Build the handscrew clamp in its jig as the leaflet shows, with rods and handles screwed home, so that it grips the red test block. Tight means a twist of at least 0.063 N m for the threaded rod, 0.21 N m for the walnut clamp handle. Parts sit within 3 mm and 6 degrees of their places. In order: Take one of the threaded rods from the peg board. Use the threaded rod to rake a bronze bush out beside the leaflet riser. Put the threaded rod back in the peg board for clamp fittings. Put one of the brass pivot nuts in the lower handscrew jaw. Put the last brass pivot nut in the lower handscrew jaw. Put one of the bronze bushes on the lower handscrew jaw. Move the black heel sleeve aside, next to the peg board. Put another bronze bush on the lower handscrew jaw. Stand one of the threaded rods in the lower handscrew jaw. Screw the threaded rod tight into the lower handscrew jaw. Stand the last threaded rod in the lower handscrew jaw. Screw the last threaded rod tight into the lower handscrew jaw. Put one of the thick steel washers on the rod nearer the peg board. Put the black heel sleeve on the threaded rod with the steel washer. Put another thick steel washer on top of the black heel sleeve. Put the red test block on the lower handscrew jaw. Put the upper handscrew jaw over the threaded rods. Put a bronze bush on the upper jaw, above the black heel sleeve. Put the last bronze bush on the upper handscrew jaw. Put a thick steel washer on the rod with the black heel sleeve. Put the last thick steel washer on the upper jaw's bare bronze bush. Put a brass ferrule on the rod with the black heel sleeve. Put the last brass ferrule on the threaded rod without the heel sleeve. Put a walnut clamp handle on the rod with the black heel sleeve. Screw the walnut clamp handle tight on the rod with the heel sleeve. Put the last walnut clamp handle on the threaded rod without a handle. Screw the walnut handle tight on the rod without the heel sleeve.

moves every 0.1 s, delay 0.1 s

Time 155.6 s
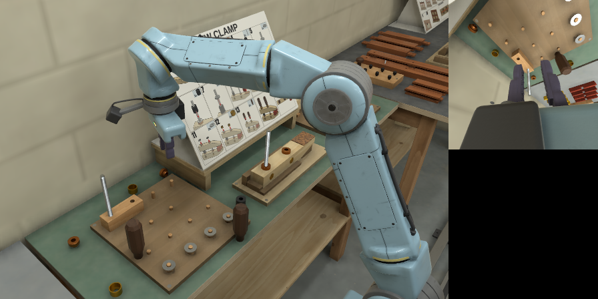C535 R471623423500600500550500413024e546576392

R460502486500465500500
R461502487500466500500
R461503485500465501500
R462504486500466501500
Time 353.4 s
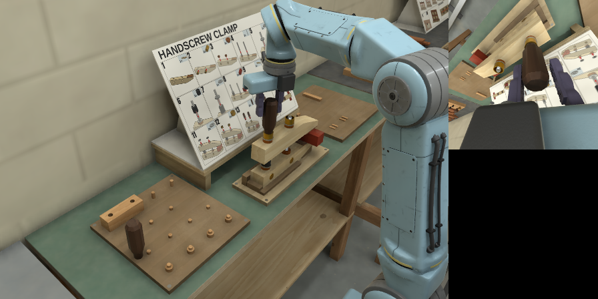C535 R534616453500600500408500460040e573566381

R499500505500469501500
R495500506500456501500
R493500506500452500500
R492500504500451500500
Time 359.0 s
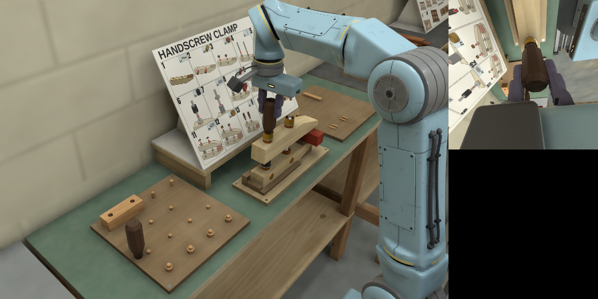C535 R528616454500600500565500424029e572567384

R504500503499550500500
R505500502499550500500
R505500500500551500500
R506500499500551500500
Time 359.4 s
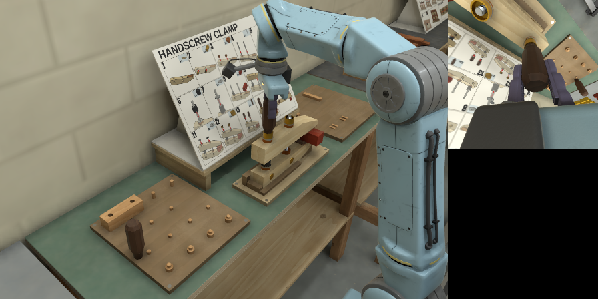C535 R530616455500600500505500400029e572567384

R505500498500551500500
R505500497500551500500
R505500496500549500500
R504500496500548501500
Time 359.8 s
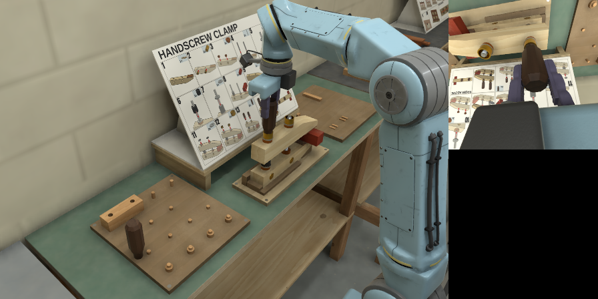C535 R532616454500600500427501432029e573566382

R503500496500537501500
R501500498499518500500
R500500500
hold
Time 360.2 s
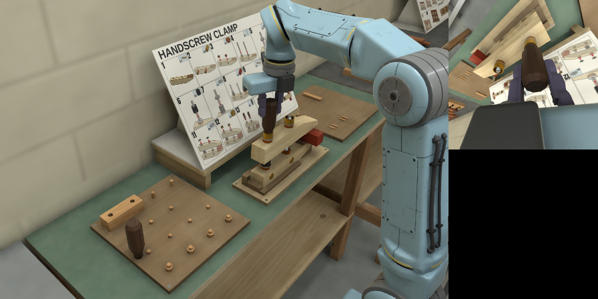C535 R533616453501600500409501460029e573566381

R500500500500500501500
hold
hold
R500500500499500501514
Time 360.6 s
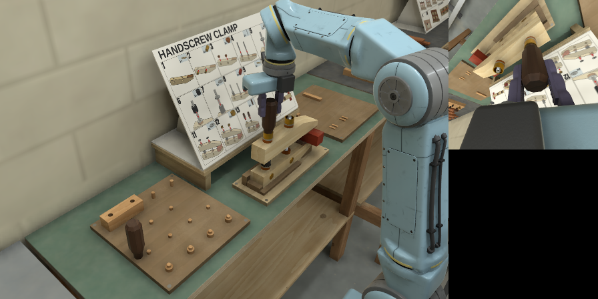C535 R533616453500600500409501460029e573566381

R500500500499500501505
R500500500500500500500
R499500500
hold
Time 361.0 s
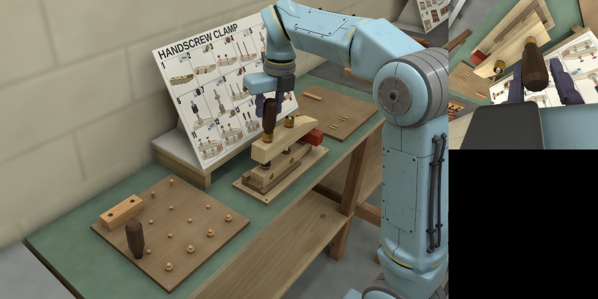C535 R533616453500600500408500460034e573566381

hold
R501500501500500500509
R503500502
R503500504500489500500
R500500505500469501500
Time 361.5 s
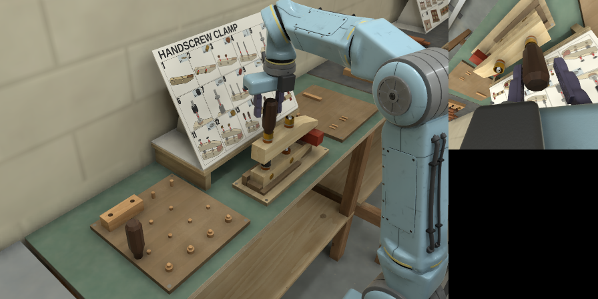C535 R534616453500600500408500460043e573566381

R495500506500456501500
R493500505500452500500
R492500504500452500500
R492500502500450500500
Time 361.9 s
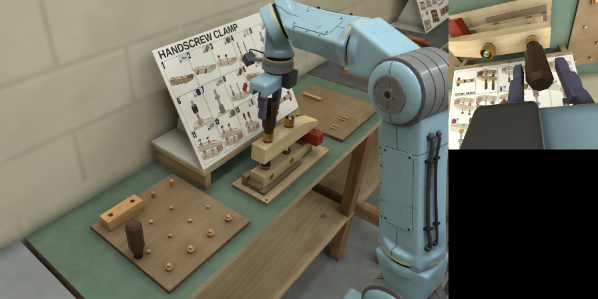C535 R532616456500600500454500411043e572567384

R491500501500449500500
R491500499500450500500
R491500498500449500500
R492500496500449500500
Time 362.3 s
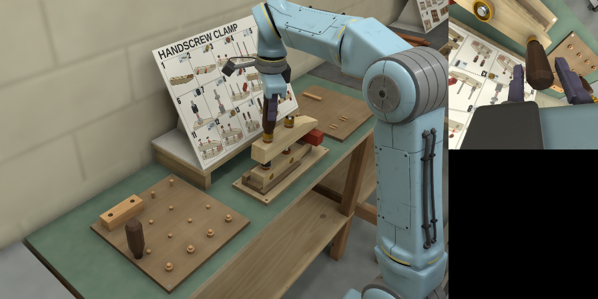C535 R529616456500600500520500402043e571567385

R493501494500449500500
R495500492500449500500
R496500492500449500500
R497500491500449501500
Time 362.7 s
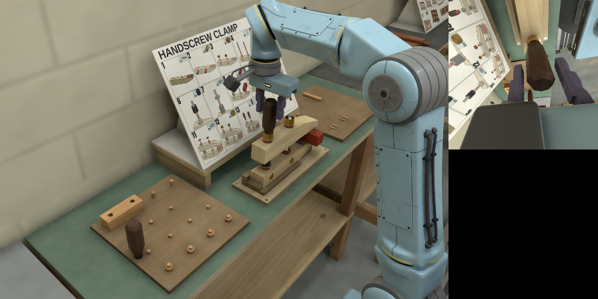C535 R525616453500600500588500452043e571567385

R499500491500449501500
R502500491500450500500
R503500492500451500500
R504500493501451500500
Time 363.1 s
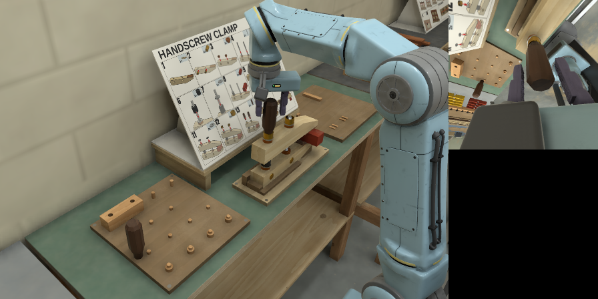C535 R525616450500600500598500519043e573566383

R505500493501452500500
R506500494500453500500
R507500496500454500500
R508500497500454500500
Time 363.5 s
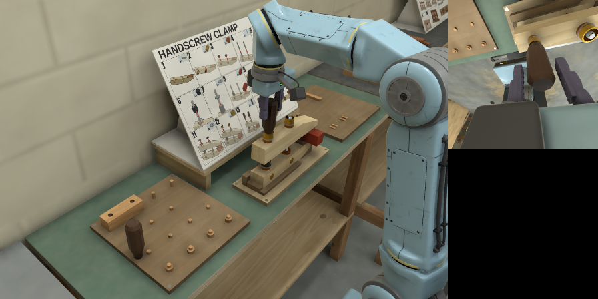C535 R527616447500600500560500580043e575565380

R508499498500454500500
R508500500500454500500
R508500501500453500500
R506500503500462500495
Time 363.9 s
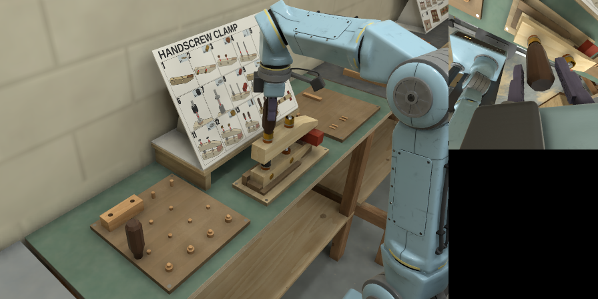C535 R531616446500600500494500600043e577565378

R502500505500481500500
R498500505500495500460
R499500503500500500462
hold
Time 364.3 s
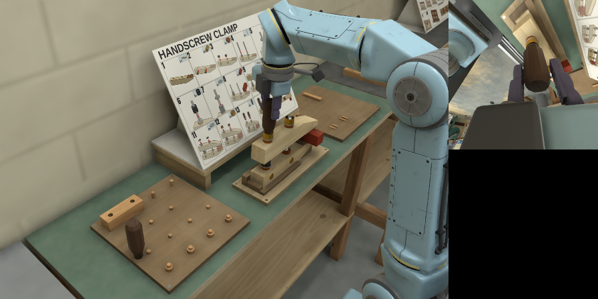C535 R532616448500600500459500591031e577565379

R500500500
R499500500500509500500
R497500499500528500500
R495500498500542500500
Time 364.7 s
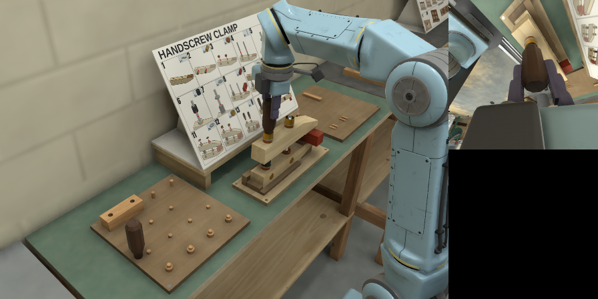C535 R531616448500600500464500593029e577565379

R494500499500547500500
R494500500500547500500
R494500501500547500500
R495500502500547500500
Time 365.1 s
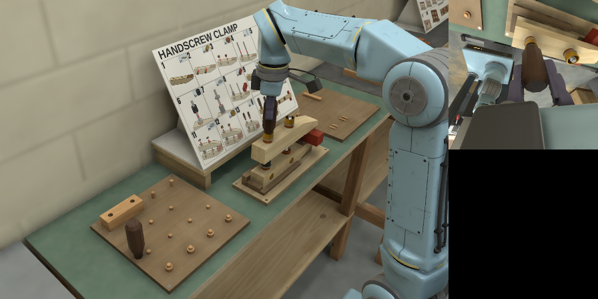C535 R529616448500600500531500595029e576565380

R495500503500547500500
R496500503500547500500
R496500504500548500500
R497500505499549499500
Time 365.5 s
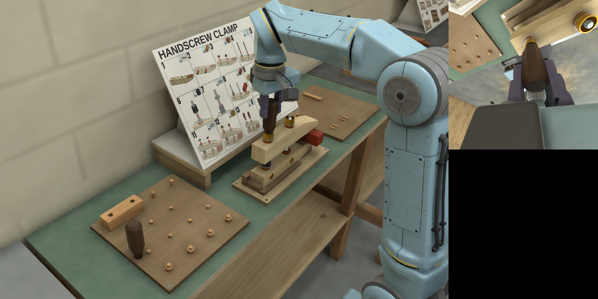C535 R527616449500600500586500551029e574566381

R498500505499550499500
R499500505500550500500e499501506
R500500505500551500500
R501500506499552500500
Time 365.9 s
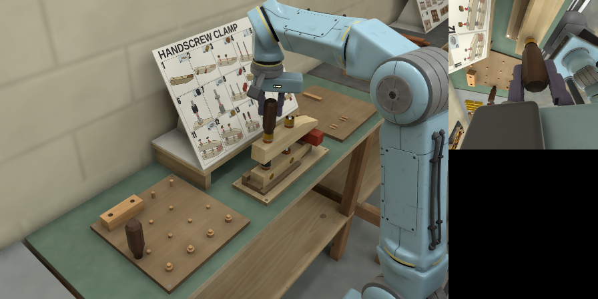C535 R526616452500600501598500478029e573566383

R502500504500551500500
R503500503500551500500
R504500503500552500500
R505500502499551500500
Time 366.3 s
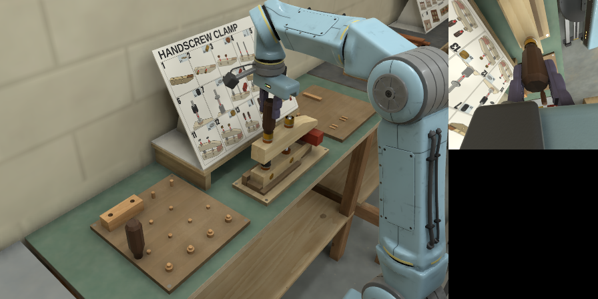C535 R528616454500600501554500416029e572567384

R505500501500551500500
R503500500500536500500
R501500499500516500500
hold
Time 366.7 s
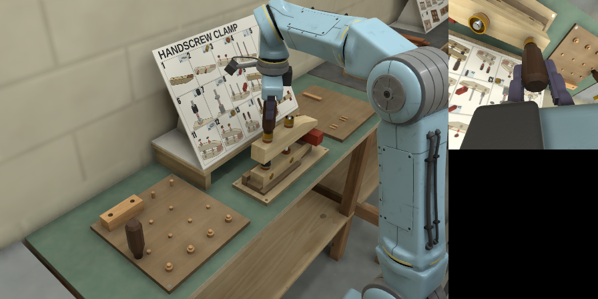C535 R530616455500600500489500401029e572567384

hold
R500500499500508500500
R501500499500514500500
R500500499500511500500
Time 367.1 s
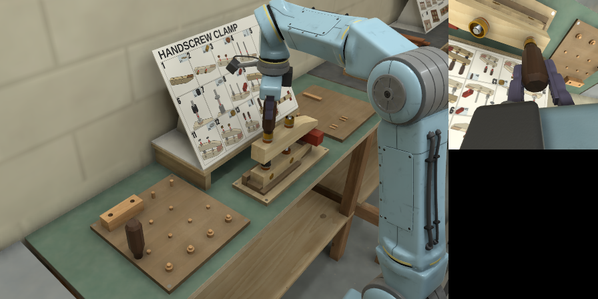C535 R530616455500600500482500402029e572567384

hold
hold
R500500499500505500500
R500500499499508500500
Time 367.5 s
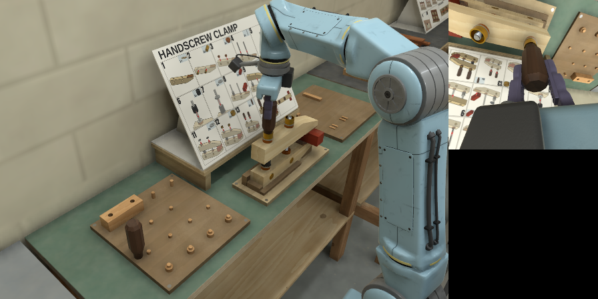C535 R531616455500600500473500404029e572566383

hold
hold
R500500500500502500514
R500500500500502500506
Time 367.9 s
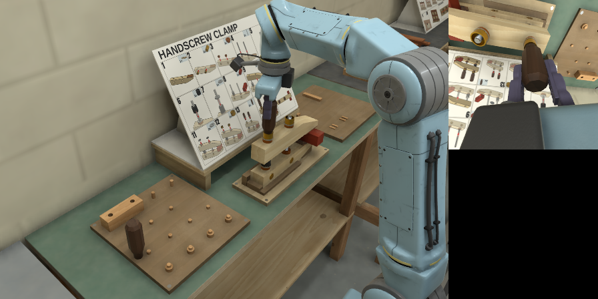C535 R531616455500600500468500405029e572566383

hold
hold
R500500500500500501508
R500500501
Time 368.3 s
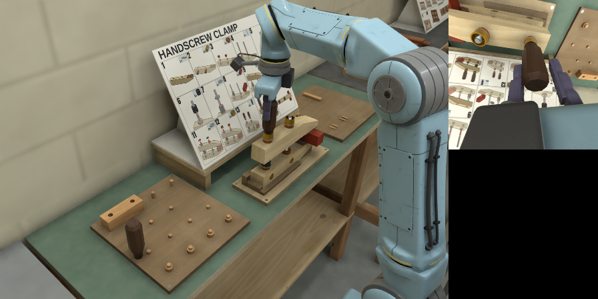C535 R531616455500600500466500406035e572566383

R501496503
R501479503
R499462499500498499500
R489461486500488499500
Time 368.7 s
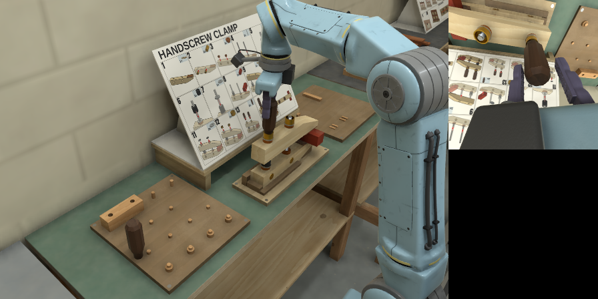C535 R531612456499600500467500406043e572567384

R477470474500478500500
R468484466500472500504
R465497465500469500500
R463507467500469500500
